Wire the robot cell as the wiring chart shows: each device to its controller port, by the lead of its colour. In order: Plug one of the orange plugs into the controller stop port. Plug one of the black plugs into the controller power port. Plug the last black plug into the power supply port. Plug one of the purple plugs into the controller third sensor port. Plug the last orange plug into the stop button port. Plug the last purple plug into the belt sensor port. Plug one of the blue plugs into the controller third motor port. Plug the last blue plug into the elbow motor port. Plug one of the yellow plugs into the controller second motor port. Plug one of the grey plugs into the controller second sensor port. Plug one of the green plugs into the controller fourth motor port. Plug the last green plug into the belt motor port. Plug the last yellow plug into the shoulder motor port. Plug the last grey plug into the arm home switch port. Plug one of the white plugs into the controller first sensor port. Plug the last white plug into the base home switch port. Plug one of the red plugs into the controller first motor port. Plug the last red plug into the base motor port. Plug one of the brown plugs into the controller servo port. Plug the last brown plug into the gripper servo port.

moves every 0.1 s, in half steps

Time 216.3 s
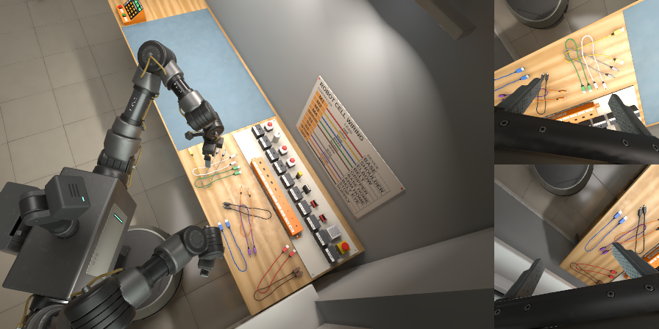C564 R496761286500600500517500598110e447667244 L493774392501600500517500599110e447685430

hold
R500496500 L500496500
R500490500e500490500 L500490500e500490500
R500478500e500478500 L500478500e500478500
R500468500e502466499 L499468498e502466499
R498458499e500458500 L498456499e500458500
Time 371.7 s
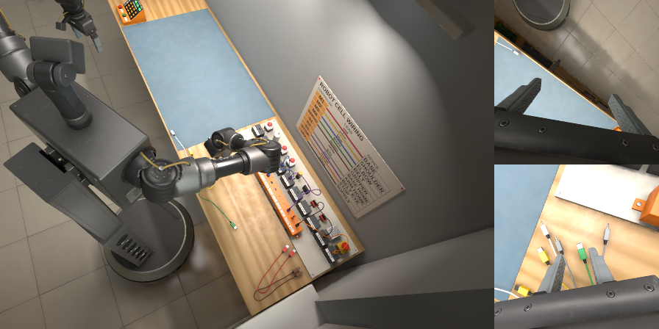C564 R506822422519590540587503451040e542726367 L363734492501600500419500559110e308645467

R468484503514544533500
R459500502517556545500
R451504504520566553500
R445506504517570558500e502542458
R441504505515572560500e498542463
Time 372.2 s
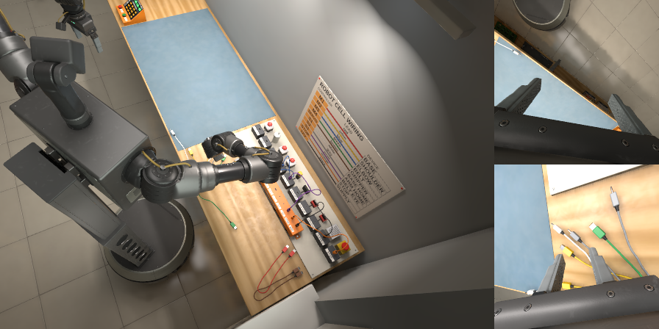C564 R496820422506589546546538420040e543732359 L363734491501600500419500559110e308645467

R439504505512572563500e495544462
R438506503511572566500e493550456
R440506503509570566500
R440506503505568567500
R442504502501566568500
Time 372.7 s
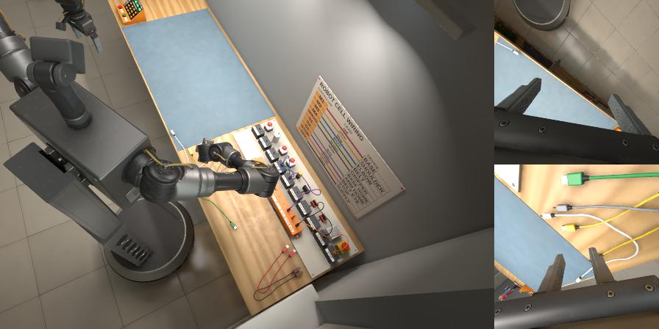C564 R482821423489583554471549418040e541744350 L363734492501600500419500559110e308646467

R443504504499564569500
R445504504497562568500
R449504502494558566500e480540468
R459504502494550558500e484532473
R470504503495538547500
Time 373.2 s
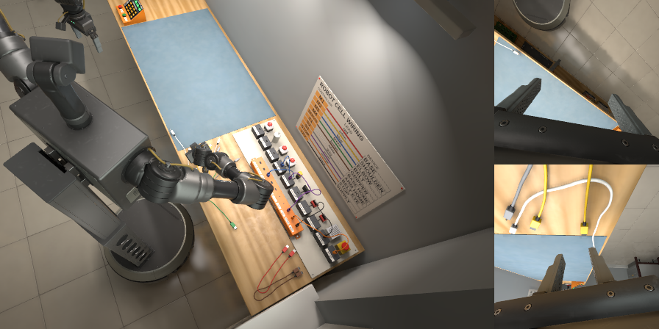C564 R469822424475575561417515446040e537754342 L363734492501600500419500559110e308645467

R479506500497526532500
R487504500497516520500
R494502500498508509500
hold
hold
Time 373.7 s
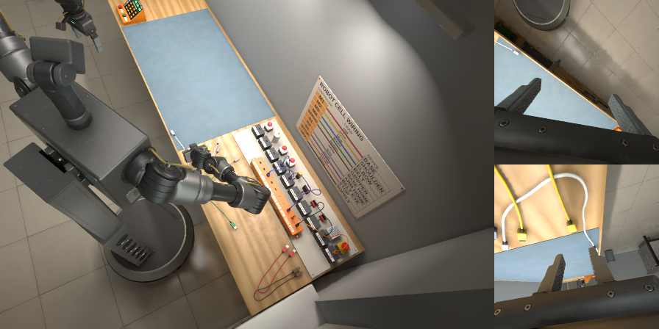C564 R466823424471572563409500458040e535757339 L363734492501600500419500559110e308645467

hold
R499512504500498500481
R496524509502496499500
R494538514502494499500
R494548516
R496554514500496500500
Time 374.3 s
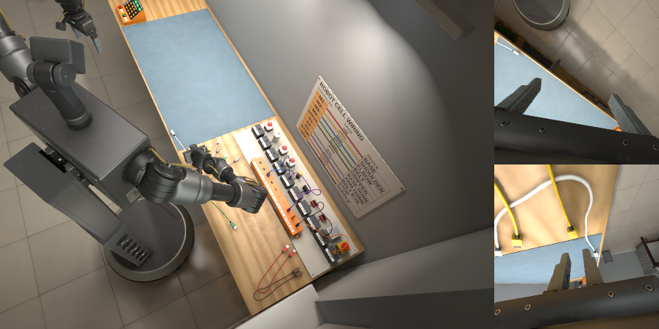C564 R465829427469572562410500456021e532760341 L363734491501600500419500559110e308645467

R495554510
R498544507500498500500
R499534502e488510510
R501518502e496504507
hold
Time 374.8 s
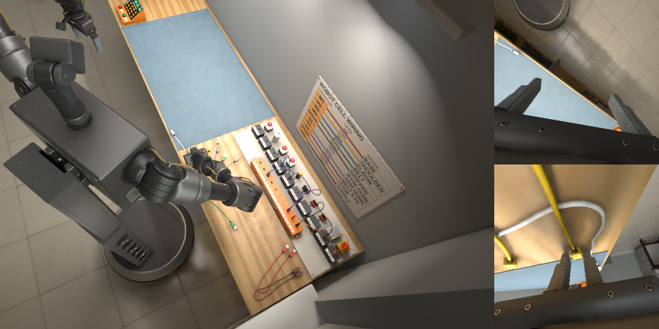C564 R465839428468572562411500454021e529764343 L363734491501600500419500559110e308645467

R500500500
R499500498500500500479
hold
hold
hold
